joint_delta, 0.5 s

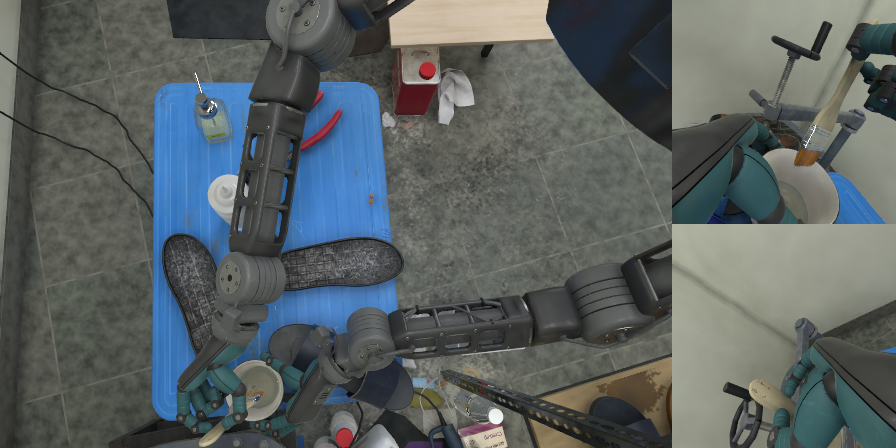R joints 66 22 -82 61 -161 14 -28, 779 -14 210, 40 90 -20, 84 -44 -31, 8, tips 18 30 107, 18 62 108, 6 44 63, -10 42 56. L joints 34 -2 -40 59 -28 -39 123, 725 -17 70, 57 -58 -58, -72 -70 0, 91, tips 15 11 123, 21 -98 125, 4 -93 125, -12 -89 121. Torso joints 100. Base. Camera 569 -15 964, -14 -15 -98, -76 65 1

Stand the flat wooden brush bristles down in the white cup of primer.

R528435373368628434471492t501509495i502490495m500500500r500500500 L500500500499499501501485t500487503i500509501m500508500r500500500 B500500500
